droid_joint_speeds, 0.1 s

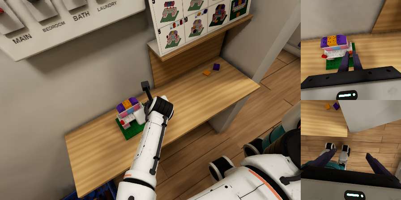R joints 118 52 -79 125 -56 106 -100, 299 -198 281, 0 0 -100, 0 -100 0, 128. L joints 87 94 -103 129 50 -55 57, 444 415 70, 58 8 -81, 14 -99 0, 14. Torso joints 286. Base. Camera 81 463 652, 56 -13 -82, -39 -91 -13

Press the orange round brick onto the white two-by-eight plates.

[0.00, 0.01, 0.00, 0.01, 0.00, 0.00, 0.00, 0.00, -0.01, 0.00, -0.01, 0.03, -0.07, 0.01, 0.05, 0.77, 0.001, 0.000, 0.000, 0.00]
